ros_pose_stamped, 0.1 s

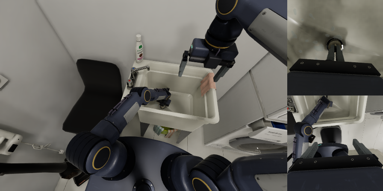R 356 -118 1202, 0 0 -100, 0 -100 0, 110. L 574 -56 544, 13 -4 -99, -31 -95 0, 5. Camera 40 12 1528, 52 10 -85, 20 -98 0
right_pose: {position: {x: 0.3563, y: -0.1179, z: 1.2022}, orientation: {x: -1.000, y: 0.000, z: 0.001, w: 0.000}}
right_gripper: {position: 0.1100}
left_pose: {position: {x: 0.5735, y: -0.0560, z: 0.5443}, orientation: {x: 0.985, y: -0.156, z: 0.068, w: 0.012}}
left_gripper: {position: 0.0049}

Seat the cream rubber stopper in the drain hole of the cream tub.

right_pose: {position: {x: 0.3562, y: -0.1179, z: 1.2022}, orientation: {x: -1.000, y: 0.000, z: 0.001, w: 0.000}}
left_pose: {position: {x: 0.5740, y: -0.0553, z: 0.5377}, orientation: {x: 0.985, y: -0.156, z: 0.068, w: 0.011}}
left_gripper: {position: 0.0000}
